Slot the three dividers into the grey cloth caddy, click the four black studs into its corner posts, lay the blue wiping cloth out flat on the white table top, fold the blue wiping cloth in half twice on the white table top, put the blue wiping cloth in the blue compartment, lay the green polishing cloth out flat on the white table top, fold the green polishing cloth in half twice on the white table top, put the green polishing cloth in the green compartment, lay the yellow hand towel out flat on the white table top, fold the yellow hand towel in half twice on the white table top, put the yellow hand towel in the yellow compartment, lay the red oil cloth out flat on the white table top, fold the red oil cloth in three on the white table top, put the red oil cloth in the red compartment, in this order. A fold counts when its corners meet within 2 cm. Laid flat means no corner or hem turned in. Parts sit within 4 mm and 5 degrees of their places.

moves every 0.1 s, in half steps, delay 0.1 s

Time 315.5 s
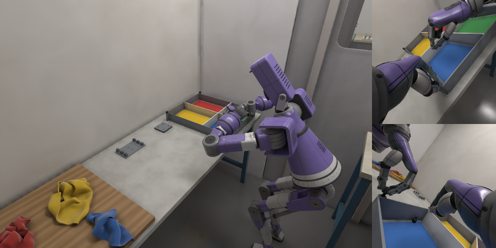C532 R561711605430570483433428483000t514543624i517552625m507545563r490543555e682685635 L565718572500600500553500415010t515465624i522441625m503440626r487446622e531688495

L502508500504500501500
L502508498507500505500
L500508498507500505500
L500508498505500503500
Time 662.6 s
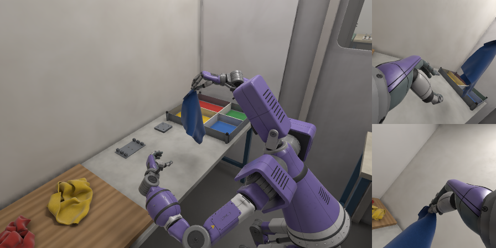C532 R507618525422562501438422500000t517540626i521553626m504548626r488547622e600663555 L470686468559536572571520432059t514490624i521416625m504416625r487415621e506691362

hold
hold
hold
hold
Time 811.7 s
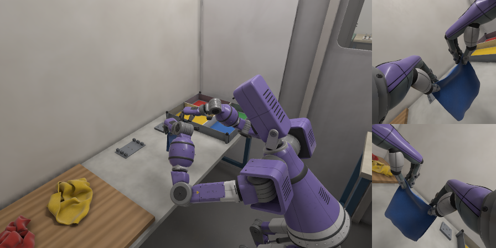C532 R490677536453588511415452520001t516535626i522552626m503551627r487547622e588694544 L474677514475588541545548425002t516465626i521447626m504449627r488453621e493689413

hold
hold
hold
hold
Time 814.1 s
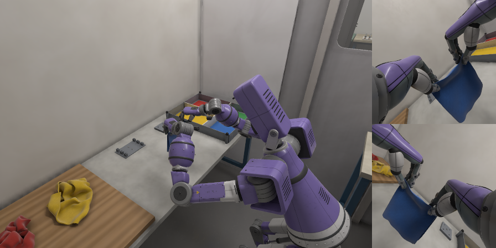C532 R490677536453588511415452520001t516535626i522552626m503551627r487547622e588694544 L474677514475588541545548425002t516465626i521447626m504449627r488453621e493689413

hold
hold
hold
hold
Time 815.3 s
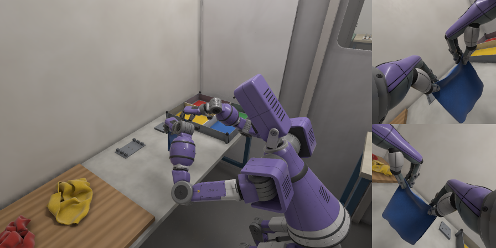C532 R491677538453588511415452520001t516535626i522552626m503551627r487547622e589694546 L475677516475588542545548425002t516465626i521447626m504449627r488453621e495689415

B501483500
B502481500
B502479501
B502476501
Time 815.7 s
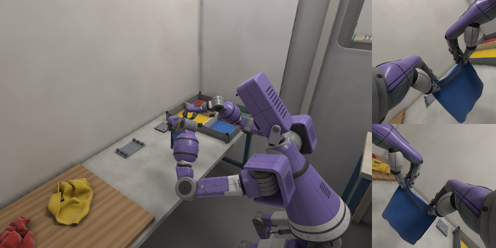C532 R496677545453588511415452520001t516535626i522552626m503551627r487547622e593694552 L479677522475588542545548425002t516465626i521447626m504449627r488453621e498689421

B502474500
B503472500
B503470500
B503468501
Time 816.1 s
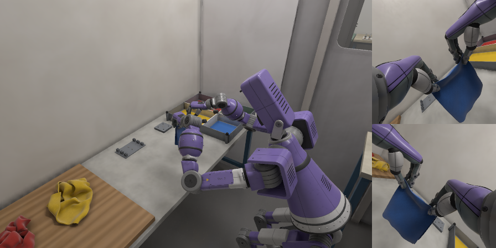C532 R501677554453588511415452520001t516535626i522552626m503551627r487547622e599694562 L485677532475588542545548425002t516465626i521447626m504449627r488453621e504689430

B503467500
B503465500
B503464500
B503462501
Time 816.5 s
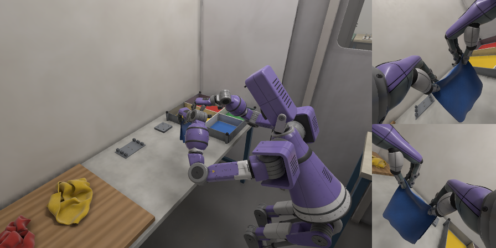C532 R509677567453588511415452520001t516535626i522552626m503551627r487547622e606694574 L493677545475588541545548425002t516465626i521447626m504449627r488453621e512689443

B503462501
B504462501
B504461500
B504461500
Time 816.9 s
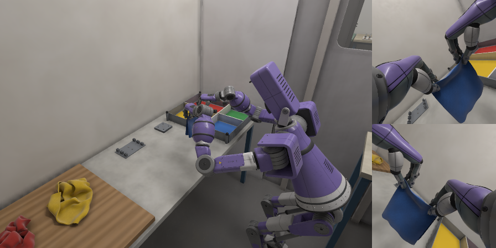C532 R518677581453588511414452520001t516535626i522552626m503551627r487547622e615694588 L501677559475588541545548425002t516465626i521447626m504449627r488453621e521689457

B503461500
B503460501
B503460501
B504461500
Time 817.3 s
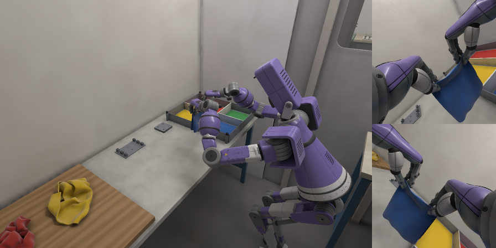C532 R527677596453588510414452520001t516535626i522552626m503551627r487547622e624694603 L511677574475588541545548425002t516465626i521447626m504449627r488453621e530689472

B504462500
B503463501
B503465501
B503467500
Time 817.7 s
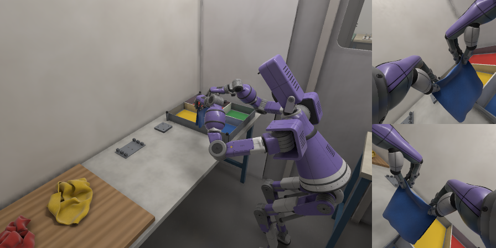C532 R535677610453588510414452520001t516535626i522552626m503551627r487547622e632694618 L519677588475588541545548425002t516465626i521447626m504449627r488453621e538689486

B503468500
B503469500
B503470500
B502472500
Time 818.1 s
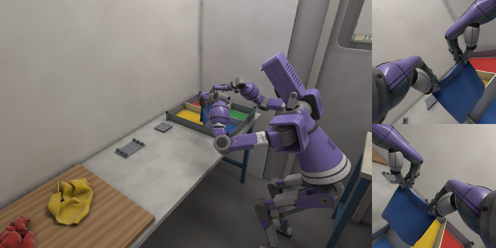C532 R542677622453588510414452520001t516535626i522552626m503551627r487547622e640694630 L526677600475588541545548425002t516465626i521447626m504449627r488453621e546689498

B502475501
B502477501
B502479500
B502482500
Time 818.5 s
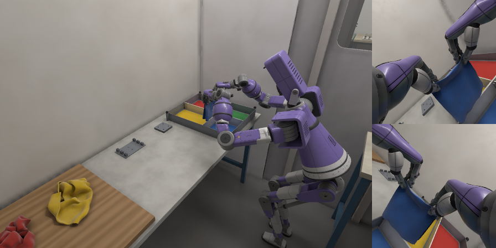C532 R548677631453588510414452519001t516535626i522552626m503551627r487547622e646694640 L532677609475588541546548425002t516465626i521447626m504449627r488453621e552689508

B502484500
B501486500
B501490500
B501493500
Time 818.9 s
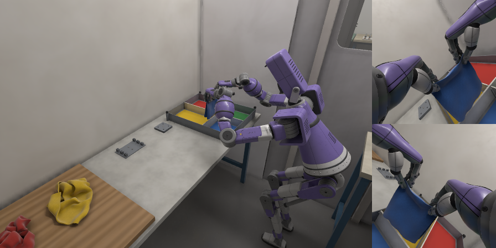C532 R552677637453588510414452520001t516535626i522552626m503551627r487547622e649694646 L535677615475588541546548425002t516465626i521447626m504449627r488453621e556689514

B500495500
hold
hold
hold
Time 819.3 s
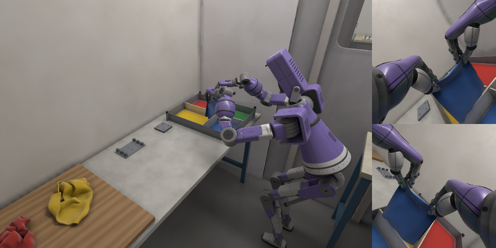C532 R553677639453588510414452520001t516535626i522552626m503551627r487547622e651694648 L536677616475588541546548425002t516465626i521447626m504449627r488453621e557689516

hold
hold
hold
hold
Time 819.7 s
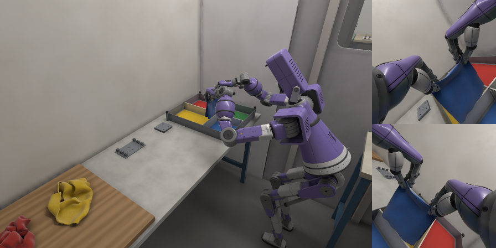C532 R552677638453588510414452520001t516535626i522552626m503551627r487547622e650694648 L536677616475588541546548425002t516465626i521447626m504449627r488453621e557689516

hold
hold
hold
hold
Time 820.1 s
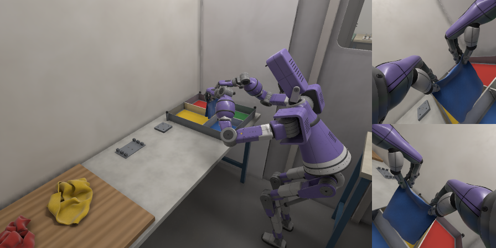C532 R552677638453588510414452520001t516535626i522552626m503551627r487547622e651694648 L536677616475588541546548425002t516465626i521447626m504449627r488453621e557689516

L500500500
hold
hold
hold
R489506507 L489504505
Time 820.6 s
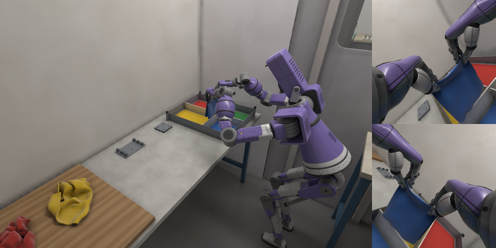C532 R552677638453588510414452520001t516535626i522552626m503551627r487547622e651694648 L536677616475588541546548425002t516465626i521447626m504449627r488453621e557689516

R475512516500500502500 L474510512502500502500
R462518525501502504500 L458516524502502502500
R454524531501502506500 L450520532504502501500
R450528532503502505500 L448524534505502503500
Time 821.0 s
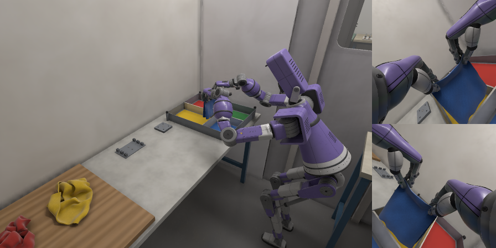C532 R546680642452587511415451520001t516535626i522553626m503551627r487547622e649695647 L530680620475587543545549425002t516465626i521447626m504449627r488453621e557690517

R454534531503502505500 L452532531505502505500
R468542522501500506500 L466544520505500505500
R482552512502500508500 L481552508507500503500
R498556500502500508500 L496554499507500503500
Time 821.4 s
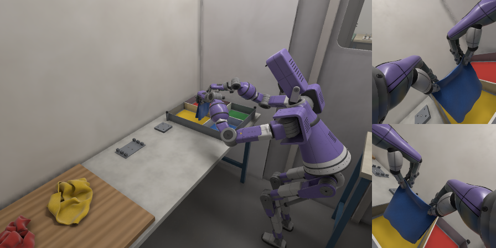C532 R537688648448585512418447520001t516535626i522553626m503551627r487547622e646697644 L521688626473585546543553427002t516465626i521447626m504450627r488453621e559693521

R510552492501500506500 L507554492505500505500
R523540485 L523542485502500502500
R536532478500500498500 L536530476498500498500
R543524472499500494500 L542520468495500497500e502514465
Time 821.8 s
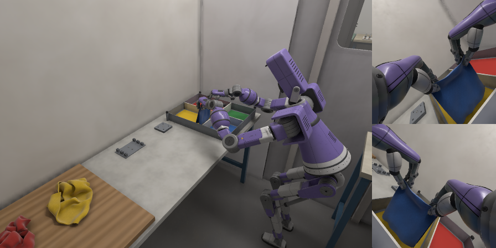C532 R540698646446583513419444520001t516535626i522553626m503551627r487547622e652706642 L524698623472583548542556428002t516465626i521447626m504449627r488453621e561701516

R542518470499500494500 L544516466495500497500
R542518468499500494500e528512506 L542518468495500497500
R540520469498500492500 L541520470493500497500
R541526470497500488500 L539524471490500494500
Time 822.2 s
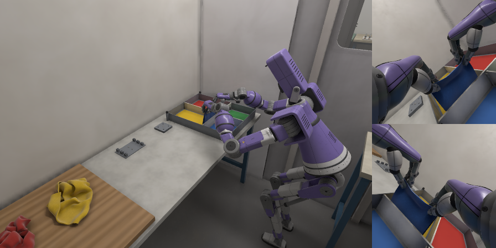C532 R550703639449585512417447520001t516535626i522553626m503551627r487547622e658711643 L533702616473585545543553427002t516465626i521447626m504450627r488453621e562704509

R537528473497500486500 L537528473488502492500
R537530473497498484500 L535530474486502493500
R535530474497498484500 L533532474486502493500
R530526479497498488500 L528526479488500492500
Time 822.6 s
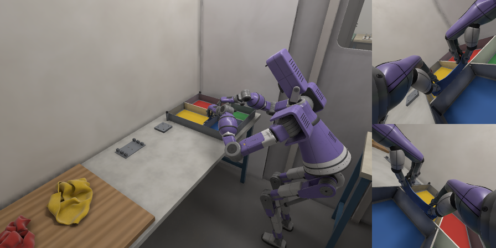C532 R558709632457590510413456521001t517535626i522553626m503550627r487547622e662713643 L541708610478590538545544422002t516465626i521447626m504450627r488453621e563706504

R523518485498500490500 L519520485493500495500
R513510493 L508510492495500497500
hold
hold
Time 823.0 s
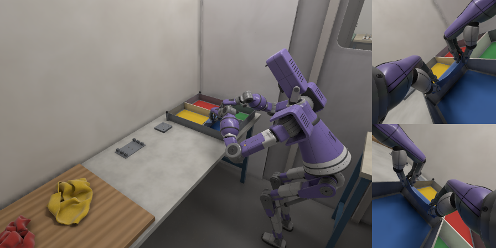C532 R563712629462592509410461521001t517535626i522553626m503550627r487547622e665715643 L545712607481592534546539420002t516465626i521447626m504450627r488453621e564707502

L500500500
hold
hold
hold
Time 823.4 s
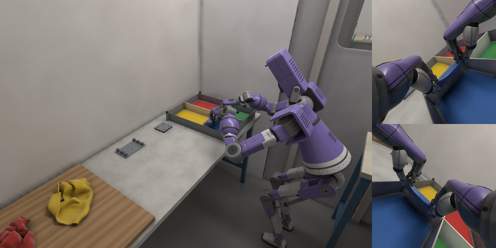C532 R563712629462592508410461521001t517536626i522553626m503550627r487547622e665715643 L546712607481592534546539420002t516465626i521447626m504450627r488453621e564707502

hold
hold
hold
R503504497501498496500 L503504495498502498500
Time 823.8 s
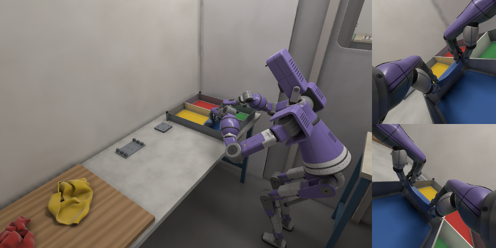C532 R563712629462592508410461521001t517536626i522553626m503550627r487547622e665714643 L546712607481592534546539420002t516465626i521447626m504450627r488453621e564707502

R510512492501498494500 L508510490493502497500
R517520486498500490500 L517518486491500496500
R521526483497500486500 L523526483488500494500
R522526481497498484500 L524530480486502493500
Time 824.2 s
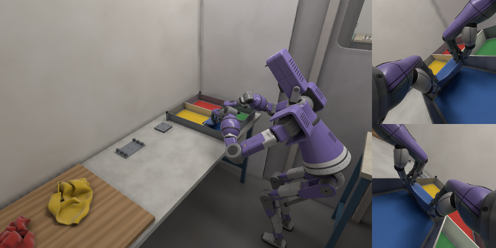C532 R566716627467594508408467521001t517536626i522553626m503550627r487547622e665715643 L549715605484594529547534418002t517465626i521447626m504450627r488453621e564707502

R524526480497496484500 L524528480484502491500
R523526483497498484500 L523524483486502491500e497492495
R521524485497498484500 L523522483486502493500
R519520485497498486500 L521522483488502494500
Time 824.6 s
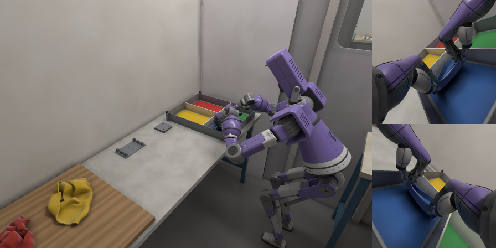C532 R571722623478597505405478520001t517536626i522553626m503550627r487547622e666716642 L554721601490597520547522415002t517465626i521447626m504450627r488453621e564707500

R520520487497498486500 L519522485488502494500
R519522485497498486500 L517522486488502494500
R519522485499498488500 L517520486488502494500
R517518486499498488500 L517520486488502494500
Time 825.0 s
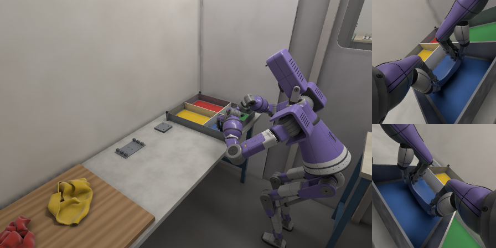C532 R576726619487599502403487519001t517536626i522553627m503550627r487547622e666716642 L559726597494599512547513413002t517465626i521447626m504450627r488453621e565708500

R516516490497498488500 L514518489488502494500
R514516491498500490500 L512516489491502496500
R513516493498500492500 L512512491493500497500
R511512493 L510512492493500497500
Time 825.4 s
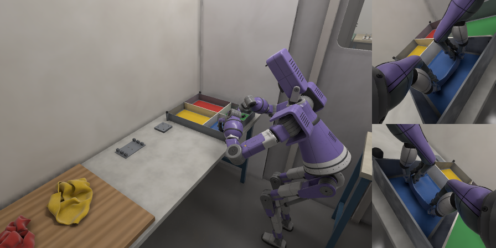C532 R579730616495600501402495519001t517536626i522553627m503550627r487547622e666717641 L563730595498600505546506411002t517465626i521447626m504450627r488453621e565708500

R510508498501500496500 L505508495
R504504499 L502504498
hold
hold
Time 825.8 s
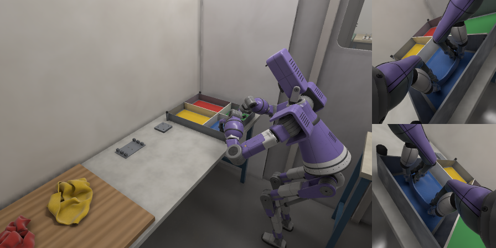C532 R581731616497600501402497519001t518536626i522553627m503550627r487547622e667718641 L564731594499600503546504411002t517465626i521447626m504450626r488453621e565709500

R500500502
L498502498
R500504502 L498504500
R500508502 L498506500
R498508502t498514495i499493497m501497497r500504500 L498506500498500500500t499487496i499507498m500502498r500496501
R498504500500500498500t498510497i499495498m501499498 Lt498491497i500503498m500499498r500495501
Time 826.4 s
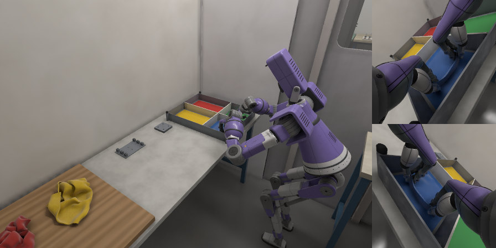C532 R581732616497600501402497519001t518536626i522553627m503550627r487547622e667718641 L564732594499600503546503411002t517465626i521447626m504450626r488453621e565709500

Rt497500498i499504499m501508499r500510500 L496500501t498500499i500494499m500491499r500492500
R498498500t497504499i499499499m500502499r500504500 L496496501498500498500t498496499i500500498m500497499r500495500
R500488500t497499498i499504498m500507499r500508500 L500488500t498501499i499496498m500493499r500492500
R502478500t498501499i500501499m500503500r500503500 L502478500500500500500t498501499m500497500r500495500
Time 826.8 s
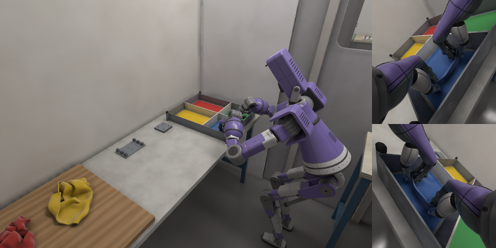C532 R581732616498600500402498519005t516536625i521557626m504555626r487555622e666718640 L564732594499600502546502411006t516464625i521442626m504444625r488446622e565709501

R503474497t498494498i500507498m500507500r500508500 L504476499t498507499i499492499m500492500r500491500
R503474497t499488499i500513498m500510500r500509500 L504476499t499512500i500488500m500489501r500491500
R502470498t500485500i500515499m500513500r500512500e486482509 L504468499t500513500i500488500m500488500r500490500
R503462495t501490501i500509501r500510500 L503460497t501509500i501493501r500491500
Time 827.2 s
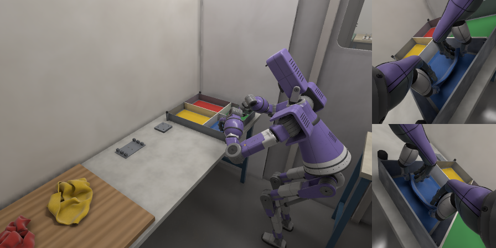C532 R581727615498600501402498519016t514531624i521563624m504562625r487563622e665716641 L564727594499600502546502411019t514470624i520435624m504436625r488436622e564707502

R503454495 L505454497t501504500
R502448498 L505450495
R504450499 L503448495
R506454499 L503450497
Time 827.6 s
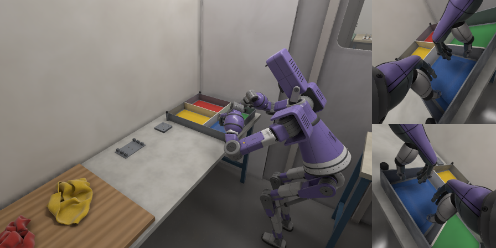C532 R582718615498600501402498519036t515521624i521573625m504572625r487572622e660712643 L565717593499600502546502411036t515479624i521428625m504428625r487428622e562703504

R504462499e484474510 L504460499
R502472498 L502472500
R500484500 L500486500
Re499490504
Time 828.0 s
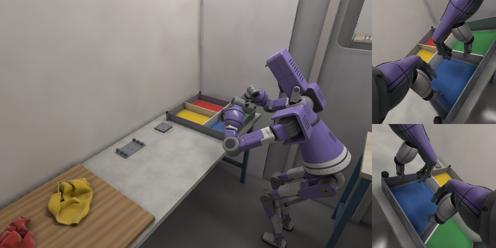C532 R583710614498600501402498519036t515521625i521572625m504572625r487573622e657707645 L566709592499600502546502411036t515479624i521428625m504428625r487427622e560699507

hold
hold
hold
B500501500
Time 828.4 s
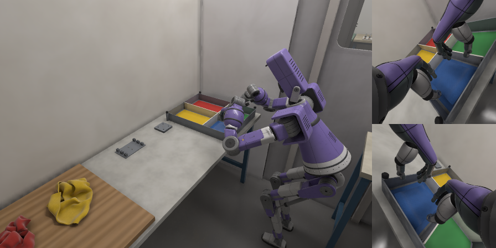C532 R583709614498600501402498519036t515521625i521572625m504572625r487573622e656706645 L566708592499600502546502411036t515479624i521428625m504428625r487427622e560699508

B500503500
B500504500
R500500498 B501506500
B501508500
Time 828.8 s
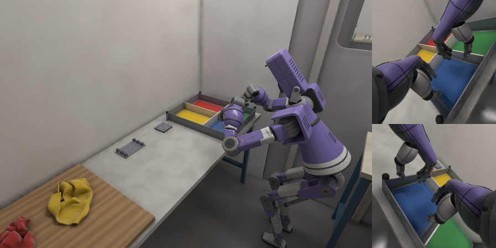C532 R582709613498600501402498519036t515521625i521572625m504572625r487573622e656706644 L565708591499600502546502411036t515479624i521428625m504428625r487427622e559699507

B501510501
B500511501
B500513500
B501514500
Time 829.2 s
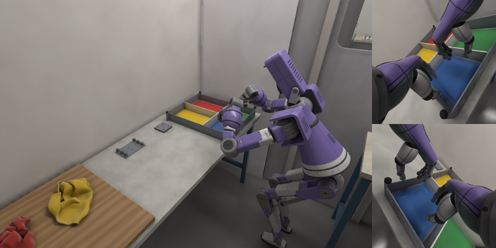C532 R579709610498600500402498519036t515521625i521572625m504572625r487573622e653706641 L562708588499600502546502411036t515479624i521428625m504428625r487427622e556699503

B501516501
L498500500 B501518501
B502520500
B502520500
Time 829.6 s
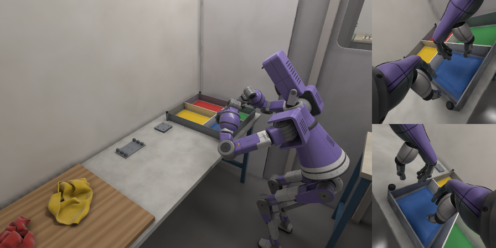C532 R574709604498600500402498519036t515521625i521572625m504572625r487573622e648706636 L557708582499600502546502411036t515479624i521428625m504428625r487427622e552699498

B501522501
B501524501
B502526501
B502526501
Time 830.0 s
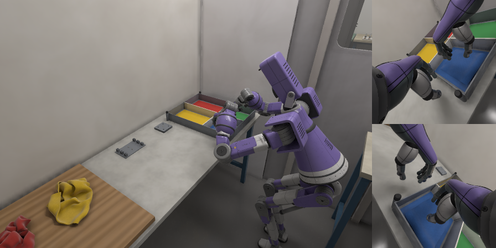C532 R568709596498600500402498519036t515521625i521572625m504572625r487573622e642706628 L551708574499600502547502412036t515479624i521428625m504428625r487427622e546699490

B502528501
B502529501
B502530501
B502531501
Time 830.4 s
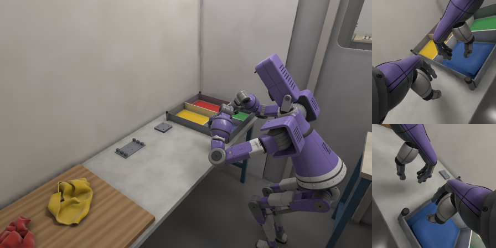C532 R559709586498600501402498518036t515521625i521572625m504572625r487573622e634706619 L543708564499600502547502412036t515479624i521428625m504428625r487427622e538699481

B502533501
B502534501
B502535501
B502535501
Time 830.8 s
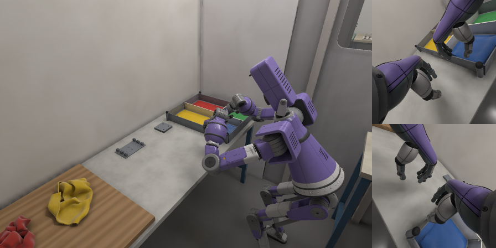C532 R550709574498600500402498518036t515521625i521572625m504572625r487573622e624706608 L533708552499600502547502412036t515479624i521428625m504428625r487427622e529699469

B502536502
B503537502
B503538501
B503538501
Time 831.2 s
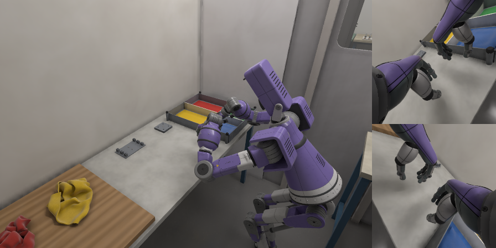C532 R539709562498600500402498518036t515521625i521572625m504572625r487573622e614706595 L523708540499600502548502412036t515479624i521428625m504428625r487427622e519699456

B502539501
B502540502
B502540502
B503540501
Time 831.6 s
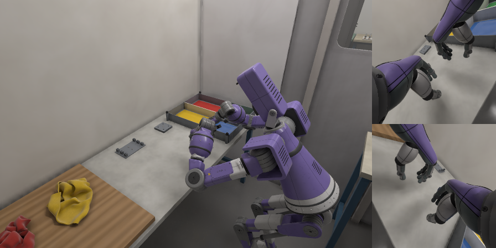C532 R528709548498600501401498517036t515521625i521572625m504572625r487573622e603706582 L512708525499600502548502412036t515479624i521428625m504428625r487427622e509699443

B503541501
B503540501
B503541501
B503541501
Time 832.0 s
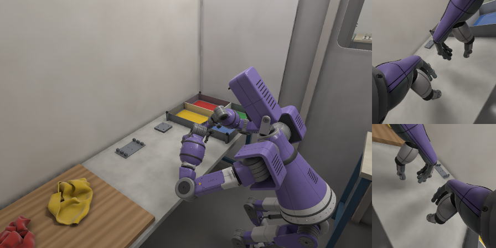C532 R517709534498600500401498517036t515521625i521572625m504572625r487573622e591706568 L500708511499600502548502412036t515479624i521428625m504428625r487427622e498699428

B502541502
B502541502
B503541502
B503540501
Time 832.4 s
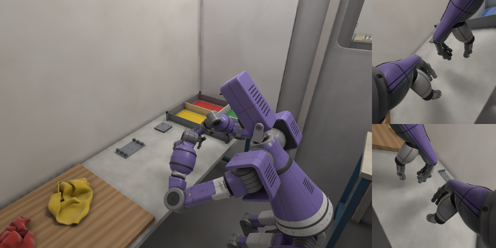C532 R505709519498600500401498516036t515521625i521572625m504572625r487573622e579706554 L489708497499600502549502413036t515479624i521428625m504428625r487427622e487699414

B503540501
B502540501
B502538501
B502537501
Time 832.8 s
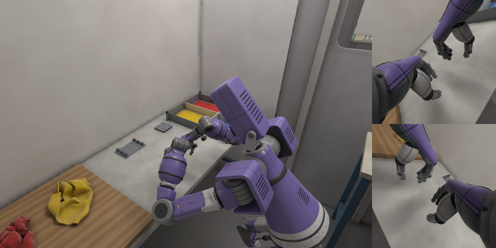C532 R494709505498600500401498516036t515521625i521572625m504572625r487573622e568706540 L478708482499600502549502413036t515479624i521428625m504428625r487427622e476699399

B503538502
B503537502
B502537501
B502535501
